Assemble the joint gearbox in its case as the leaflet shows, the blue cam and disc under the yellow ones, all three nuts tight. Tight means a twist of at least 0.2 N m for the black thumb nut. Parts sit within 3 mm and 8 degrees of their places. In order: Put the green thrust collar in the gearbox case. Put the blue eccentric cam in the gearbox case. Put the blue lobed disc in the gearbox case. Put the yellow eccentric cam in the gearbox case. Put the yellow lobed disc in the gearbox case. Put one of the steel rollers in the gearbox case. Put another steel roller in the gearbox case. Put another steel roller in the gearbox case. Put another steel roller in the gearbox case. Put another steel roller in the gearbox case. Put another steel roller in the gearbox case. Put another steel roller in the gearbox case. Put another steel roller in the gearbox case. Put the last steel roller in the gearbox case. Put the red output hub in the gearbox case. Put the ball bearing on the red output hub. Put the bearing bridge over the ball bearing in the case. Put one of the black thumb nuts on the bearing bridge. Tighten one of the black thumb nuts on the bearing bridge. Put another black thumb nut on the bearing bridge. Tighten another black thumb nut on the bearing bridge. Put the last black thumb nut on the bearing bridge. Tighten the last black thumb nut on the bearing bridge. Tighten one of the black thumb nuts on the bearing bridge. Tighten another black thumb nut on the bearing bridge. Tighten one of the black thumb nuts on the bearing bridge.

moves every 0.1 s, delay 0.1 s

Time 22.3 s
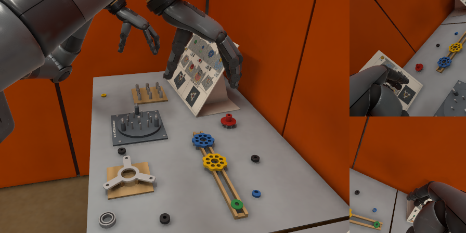C531 R517549373500600498600500491096t517487622i529606624m506607625r482607621e447526301 L473572482500600500400499506096t517513622i529394623m506393625r482393621e394594495

hold
B501500504
B502500513
B503500527
R500500502 L499500502 B505500541
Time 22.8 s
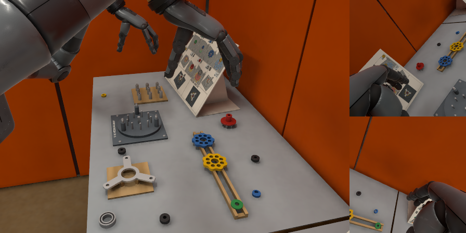C531 R518549378500600498600500495096t517487622i529606624m506607625r482607621e450526304 L470572485499600501400499502096t517513622i529394623m506393625r482393621e391594496

B507500553
B509500562
R500500501 B510501568
L500500500 B510501573
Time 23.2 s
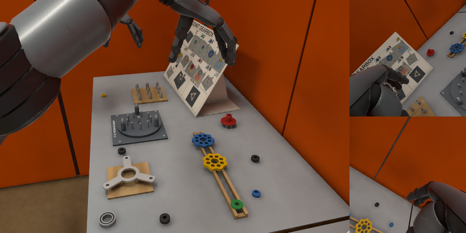C531 R519549402500600498599500510096t517487622i529606624m506607625r482607621e461526315 L455572500499600500401499487096t517513622i529394623m506393625r482393621e378594498

L499500500 B510501575
R499499501 B510501575
B510501573
B510501568
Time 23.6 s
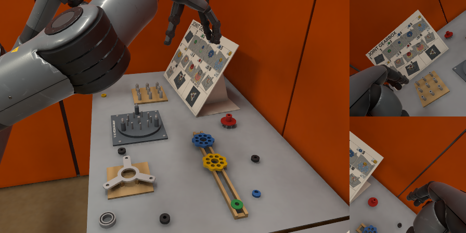C531 R512549440501600498594500535096t517487622i529606623m506607625r482607621e480526345 L425572519499600500407499463096t517513622i529394623m506393625r482393621e349594497

B509501560
B507500550
R500500498 B505500539
L501499499 B504500527
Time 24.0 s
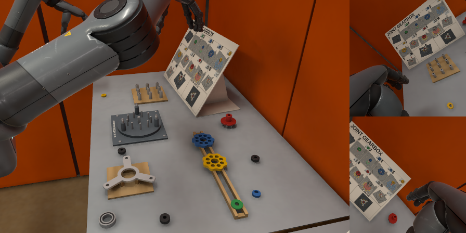C531 R503549463501600498587500549096t517487622i529606624m506607625r482607621e486526363 L406572527499600500414499449096t517513622i529394623m506393625r482393621e333594493

R501500498 B502500514
R502500498 L502500499
hold
hold
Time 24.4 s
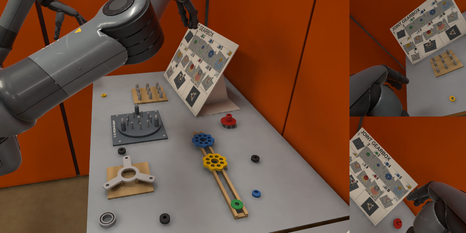C531 R502549466501600498586500551096t517487622i529606624m506607625r482607621e487526366 L403572528499600500416499446096t517513622i529394623m506393625r482393621e331594492

hold
hold
hold
hold
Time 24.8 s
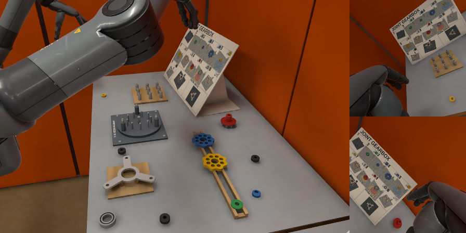C531 R502549465501600498586500551096t517487622i529606624m506607625r482607621e487526366 L403572527499600500415499447096t517513622i529394623m506393625r482393621e331594492

hold
Rm500498500
Rm500481499r501490501
Rm500456486r504458495
Ri500499500m500445464r505437468
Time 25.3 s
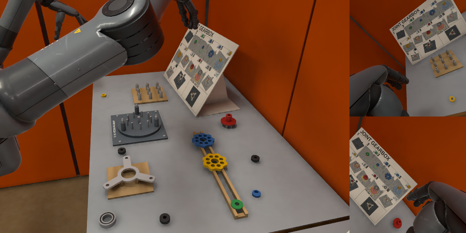C531 R502549465501600498586500551096t517487622i529606624m506601625r482604621e487526366 L403572527499600500415499447096t517513622i529394623m506393625r482393621e331594492

Rm500459458r504449449
Rm500482469r501477454
hold
Rm500498494
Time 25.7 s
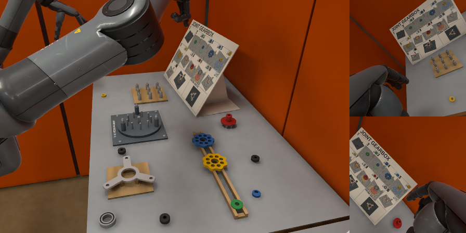C531 R502549465501600498586500551071t517487622i529605624m506544580r487540571e487526366 L403572527499600500415499447096t517513622i529394623m506393625r482393621e331594492

Rm500500496r500500498
hold
R497501502502500502500
R493504504505499506500
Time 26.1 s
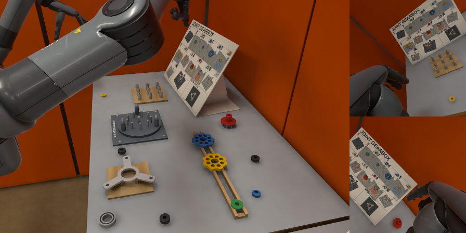C531 R502549465501600498586500551071t517487622i529605624m506544576r487540567e487527366 L403572527499600500415499447096t517513622i529394623m506393625r482393621e331594492

R488506507508499510500
R484506509512500514500e507511493
R479505511515500519500e508512490
R474502512517500524500e509516488
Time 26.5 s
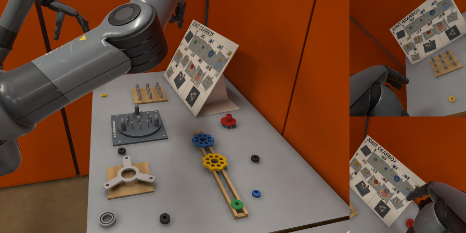C531 R495551469484598513585508552071t517487622i529605624m506544575r487540567e490531363 L403572527499600500415499447096t517513622i529394623m506393625r482393621e331594492

R471496511519502529500e510520487
R470489509521504535500e511524484
R472480506522506540500e511527481
R476471501522508545500e510529478
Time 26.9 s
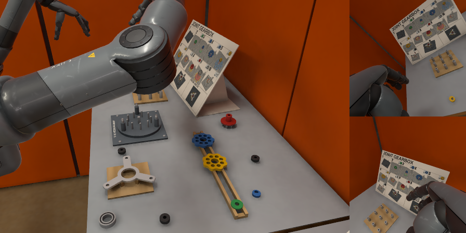C531 R481547475444573540578530554071t517487622i529605624m506544575r487540567e495541356 L403572527499600500415499447096t517513622i529394623m506393625r482393621e331594492

R483462495522510551500e509532475
R494454489521511557500e507534471
R510449482519512561500e504533472
R527449475517512565500e503533469
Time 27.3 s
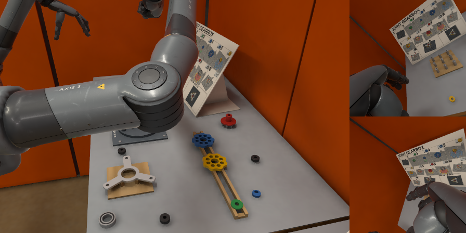C531 R476526473423501564549564559071t517487622i529605624m506544575r487540567e498554345 L403572527499600500415499447096t517513622i529394623m506393625r482393621e331594492

R543454468516512569500e499534467
R558465462513512572500e496533466
R570480458512511574500e493530465
R576497456511510575500
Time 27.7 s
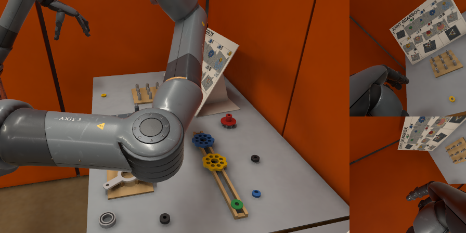C531 R499506459477429567487570570071t517487622i529605624m506544575r487540567e496566330 L403572527499600500415499447096t517513622i529394623m506393625r482393621e331594492

R579517454510510576500
R576536453509511575500
R569553453508513573500
R561567452508514570500e482514467
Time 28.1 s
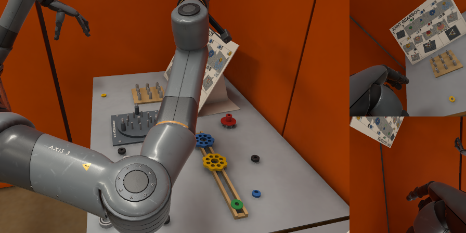C531 R535518438565447554446517582071t517487622i529605624m506544575r487540567e490574313 L403572527499600500415499447096t517513622i529394623m506393625r482393621e331594492

R550577451507516567500e481514470
R536584452505517564500e481509472
R521585452503518560500e482503474
R515580449502520554500e482501475
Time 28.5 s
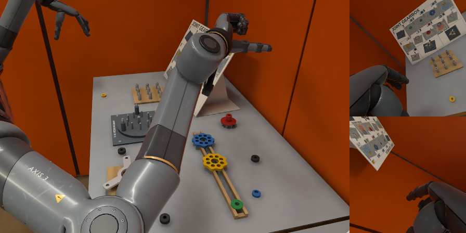C531 R554555417591526533477466591071t517487622i529605624m506544575r487540567e482578301 L403572527499600500415499447096t517513622i529394623m506393625r482393621e331594492

R512572445501521548500e484498479
R507564446500521543500e485497481
R498557450499519539500e486495483
R491548456499517535500e487495485
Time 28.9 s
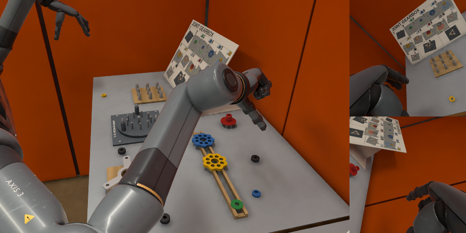C531 R557584396564575513524464590071t517487622i529605624m506544575r487540567e476578294 L403572527499600500415499447096t517513622i529394623m506393625r482393621e331594492

R486540462499515531500
R484533468498513526500
R484526473498511522500
R485519479499509518500
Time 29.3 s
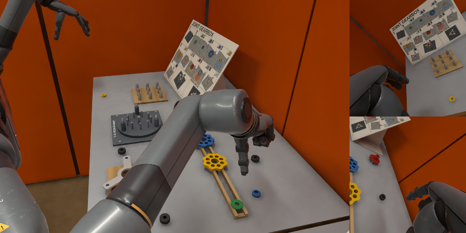C531 R549604378522598501558486580071t517487622i529605624m506544575r487540567e470575287 L403572527499600500415499447096t517513622i529394623m506393625r482393621e331594492

R487514485499507514500
R491509490498505510500
R495505494499502506500
hold
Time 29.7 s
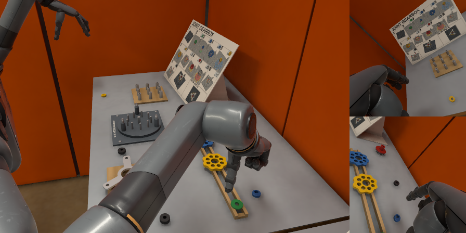C531 R543609372504600499567498575071t517487622i529605624m506544575r487540567e468574286 L403572527499600500415499447096t517513622i529394623m506393625r482393621e331594492

hold
hold
R502503497t500505501i499490501
R503508494499501500500t500510502i499485501
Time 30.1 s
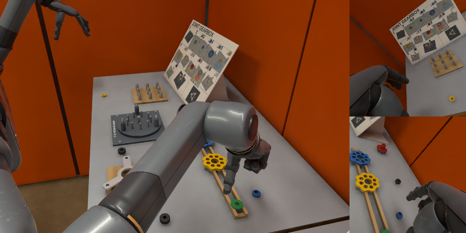C531 R543610371502600499567500575069t517488622i529602624m506544575r487540567e468574285 L403572527499600500415499447096t517513622i529394623m506393625r482393621e331594492

R502514496t500510501i499485497
R501517498t500511500i499487490
R501519499t500511494i499487485
R500519500t500513488i499489488
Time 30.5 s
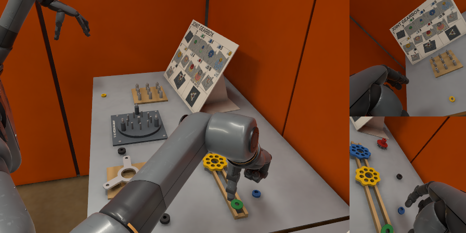C531 R544617370502600498567501574043t517503623i527581615m506544575r487540567e467576285 L403572527499600500415499447096t517513622i529394623m506393625r482393621e331594492

R500519500t500512485i500497494
R500519500t500510489i500497499
R500520500t500500502i500496499m500500499r500500499
R500520500t500507503i499487496m500500497r500500497
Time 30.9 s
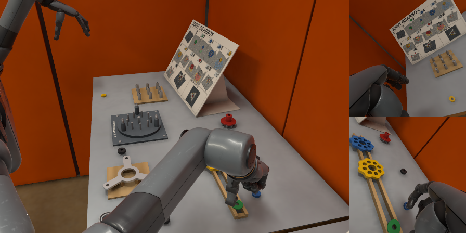C531 R544625370502600498567501574027t517516610i526574609m506544575r487540567e467580286 L403572527499600500415499447096t517513622i529394623m506393625r482393621e331594492

R500519500t500502498i500499500m500499500r500500499
R500518500t500501495m500500501r500500501
R499515500
R499510500t500501499
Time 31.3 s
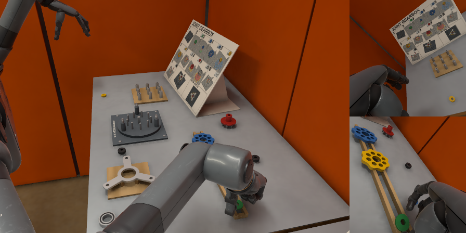C531 R544633370502600498567501574025t517517608i526573609m506544575r487540567e466584286 L403572527499600500415499447096t517513622i529394623m506393625r482393621e331594492

R500505500
hold
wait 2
Rt500505499i500495500
hold
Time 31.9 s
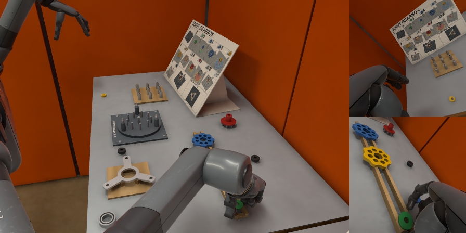C531 R544634370502600498567500574023t517520608i526573609m506544575r487540567e466584287 L403572527499600500415499447096t517513622i529394623m506393625r482393621e331594492

Rt500505500i500495500
Ri500495500
Ri500495500
Rt500501500i500495500
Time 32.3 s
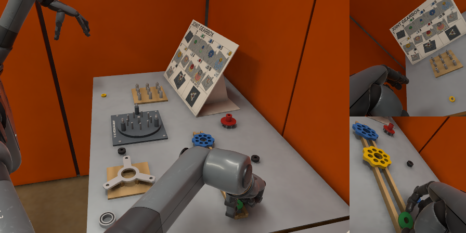C531 R544634370502600498567500574014t517525608i526566609m506544575r487540567e466584287 L403572527499600500415499447096t517513622i529394623m506393625r482393621e331594492

Rt500499499i500499499m500500499r500500499
Rt500502498i500498498m500500497r500500497
hold
Rt501504499i500497499m500500497r500500497
Rt501504499i500495499m500500497r500500497
Rm500500497r500500497
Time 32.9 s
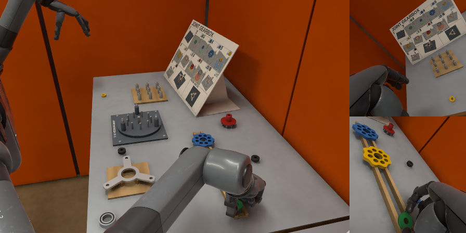C531 R544634370502600498567500574013t517525607i526565608m506544572r487540563e466584287 L403572527499600500415499447096t517513622i529394623m506393625r482393621e331594492

Rm500500497r500500497
R500499500m500500497r500500497
R500496500
R497489505500499500500m500500497r500501498
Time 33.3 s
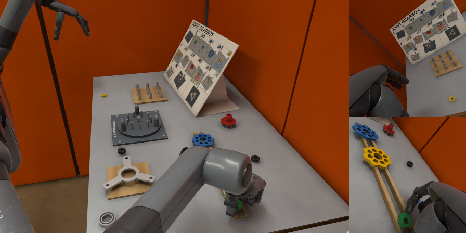C531 R544634370502600498567501574013t517526608i526565609m506544568r487540560e466584286 L403572527499600500415499447096t517513622i529394623m506393625r482393621e331594492

R491481512500497500500
R483476522500495500500m500500497r500501498
R476476532500493500500
R470480540500491500500
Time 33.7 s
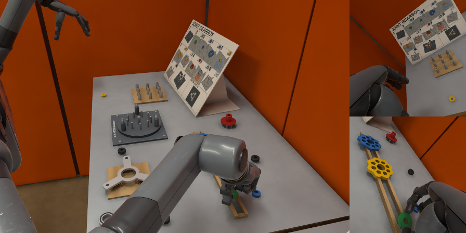C531 R538626377502600498563500578013t517526608i526565609m506544565r487541557e468582288 L403572527499600500415499447096t517513622i529394623m506393625r482393621e331594492

R466488545500490501500m500501499r500502499
R464494548500489501500
R463498549501489500500
R462500549501489500500
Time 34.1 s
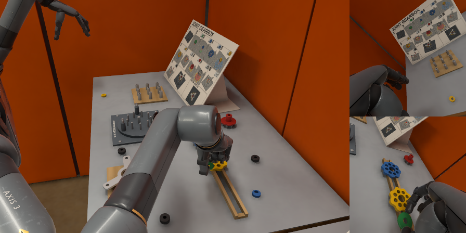C531 R523621396502600498550501586013t517526608i526565609m506545563r486543556e475586296 L403572527499600500415499447096t517513622i529394623m506393625r482393621e331594492

R462500549500489500500
R462500549500489500500
R462500549501489500500
R462500548501489500500
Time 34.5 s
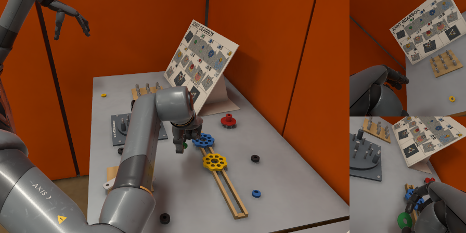C531 R507621417502600498536501593013t517526608i526565609m506545563r486543556e482593311 L403572527499600500415499447096t517513622i529394623m506393625r482393621e331594492

R462500548501489501500
R462499548501489501500
R462499548500489500500
R463500548500489500500
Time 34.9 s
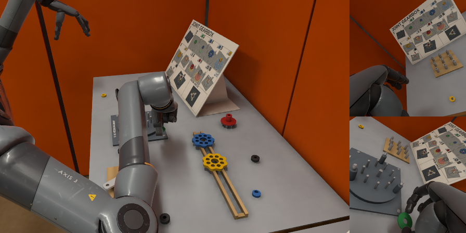C531 R490621438502600499520501598013t517526608i526565609m506545563r486543556e486597331 L403572527499600500415499447096t517513622i529394623m506393625r482393621e331594492

R465500547501490500500
R469501541501491500500
R475504531501492500500
R483508521501495500500
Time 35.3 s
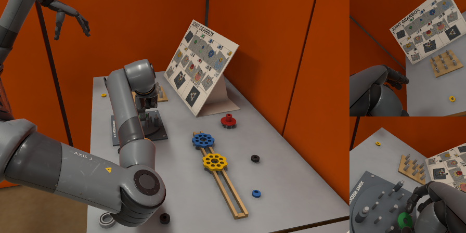C531 R477621456502600499506501600013t517526608i526565609m506545563r486543556e487598346 L403572527499600500415499447096t517513622i529394623m506393625r482393621e331594492

R491509511501498500500
R496507504
hold
hold
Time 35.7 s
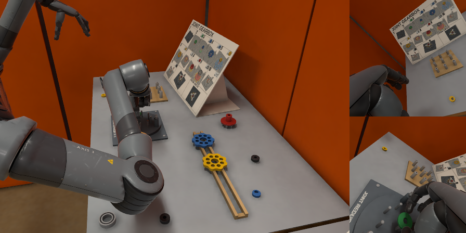C531 R471625462502600499502501600013t517526608i526565609m506545563r486543556e486599352 L403572527499600500415499447096t517513622i529394623m506393625r482393621e331594492

hold
hold
R504500499501500501500
R506500498
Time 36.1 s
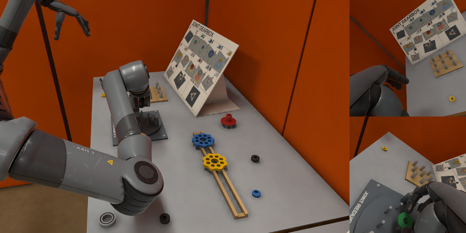C531 R472625462502600500502500600013t517526608i526565609m506545563r486543556e486599351 L403572527499600500415499447096t517513622i529394623m506393625r482393621e331594492

R505500498
hold
R500500500
hold
hold
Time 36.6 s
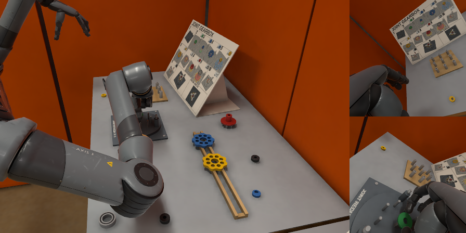C531 R473625461501600500502500600013t517526608i526565609m506545563r486543556e486600350 L403572527499600500415499447096t517513622i529394623m506393625r482393621e331594492

R500501500501500500500
R500502500
R500504500501499500500
R500505500
R500505499
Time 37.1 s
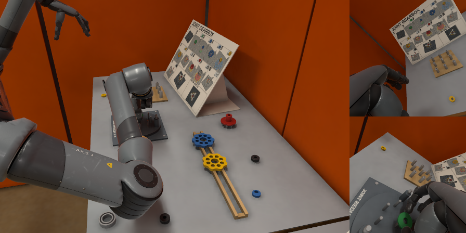C531 R473626461501600502501498600013t517526608i526565609m506545563r486543556e485600349 L403572527499600500415499447096t517513622i529394623m506393625r482393621e331594492

R500505500
R500505500
R500505500
R500500500
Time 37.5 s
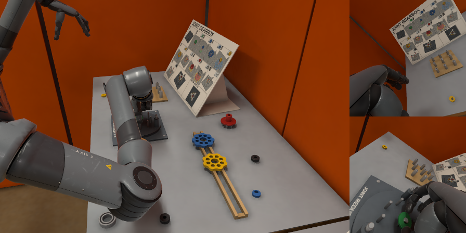C531 R473628461501600502501498600013t518526608i526566609m506545563r486543556e485601349 L403572527499600500415499447096t517513622i529394623m506393625r482393621e331594492

hold
hold
hold
hold
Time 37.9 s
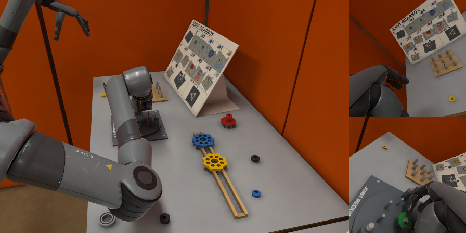C531 R473628461501600502501498600013t518526608i526566609m506545563r486543556e485601349 L403572527499600500415499447096t517513622i529394623m506393625r482393621e331594492

hold
Rt500502499
Rt500501500i500498499
Rt500499500i500501500
hold
Rt500498500i500503500
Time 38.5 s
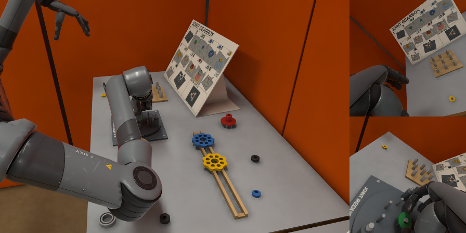C531 R473628461501600502501498600014t517526608i526566609m506545563r486543556e485601349 L403572527499600500415499447096t517513622i529394623m506393625r482393621e331594492

Rt500497500i500503500
Rt500495500i500504500
Rt500495500
Rt500495500
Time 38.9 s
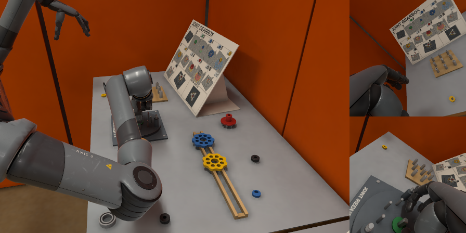C531 R473628461501600502501498600018t517523607i526569609m506545563r486543556e485601349 L403572527499600500415499447096t517513622i529394623m506393625r482393621e331594492

hold
hold
R501498498t500498501
R503493497500501500500t500499501
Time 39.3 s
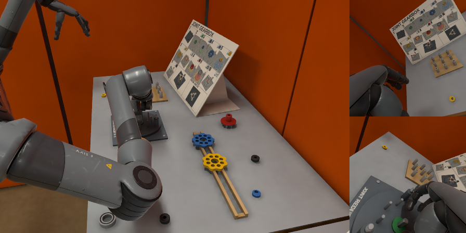C531 R473627461501600502501498600022t518519607i526571609m506545563r486543556e485601349 L403572527499600500415499447096t517513622i529394623m506393625r482393621e331594492

R509485492501502500500t500501501i500501500m500499502r500499502
R516479485500503500500t500503500m500499505r500499505
R526480475500505500500m500500506r500499505
R535485467500507500500m500500506r500499505
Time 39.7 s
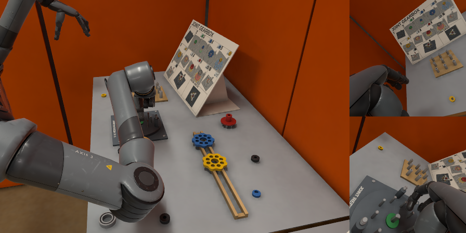C531 R478621457502600502505498600021t518520608i526571609m506544567r487542560e487598343 L403572527499600500415499447096t517513622i529394623m506393625r482393621e331594492

R540493462499507500500m500500506r500499505
R542498460499507500500m500499505r500499504
R543500459500508500500r500499503
R544499459500509500500
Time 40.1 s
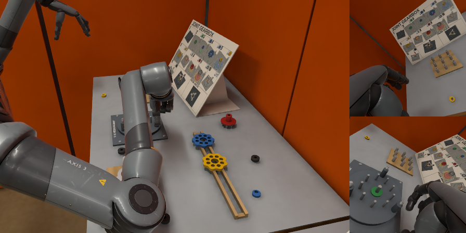C531 R496618440502600501516498599020t518522608i526572609m506544574r487541565e487595327 L403572527499600500415499447096t517513622i529394623m506393625r482393621e331594492

R544500459499508500500
R544501459499508500500
R544500459499508500500
R543500459499508500500
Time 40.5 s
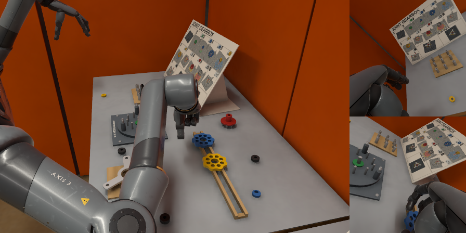C531 R513618424502600501526499596020t518522608i526572609m506543574r487540566e485592316 L403572527499600500415499447096t517513622i529394623m506393625r482393621e331594492

R543500459499509500500
R544501460500509500500
R545503460500508500500
R544506460499508500500
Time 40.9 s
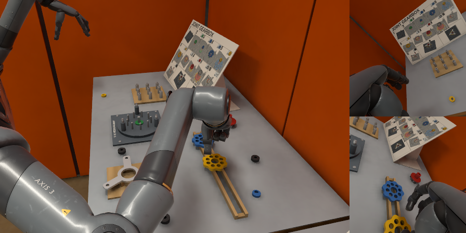C531 R534618405501600501540499592020t518522608i526572609m506543574r487540566e481587305 L403572527499600500415499447096t517513622i529394623m506393625r482393621e331594492

R543513460499508500500
R541521462499508499500
R534527468499507499500
R525529476500505499500
